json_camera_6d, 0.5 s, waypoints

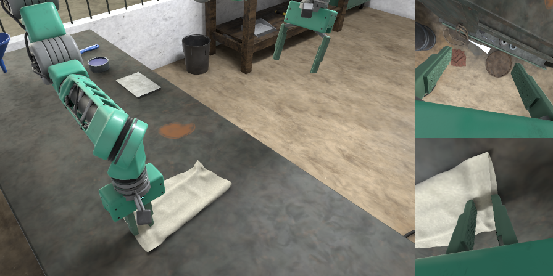R -136 188 728, 3 77 64, -78 41 -47, 25. L 229 -199 907, -22 89 40, -76 -42 50, 100. Camera 606, -1 -77 -64
{"right": {"position": [-0.136, 0.188, 0.728], "rotation": [0.626, 0.484, -0.612, -0.779, 0.415, -0.469], "gripper": 0.025}, "left": {"position": [0.229, -0.199, 0.907], "rotation": [-0.616, 0.192, -0.764, -0.756, -0.418, 0.504], "gripper": 0.100}}

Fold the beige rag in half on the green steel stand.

{"right": {"position": [-0.135, 0.189, 0.735], "rotation": [0.625, 0.492, -0.606, -0.780, 0.422, -0.462], "gripper": 0.008}, "left": {"position": [0.229, -0.200, 0.907], "rotation": [-0.615, 0.192, -0.764, -0.756, -0.419, 0.503], "gripper": 0.100}}
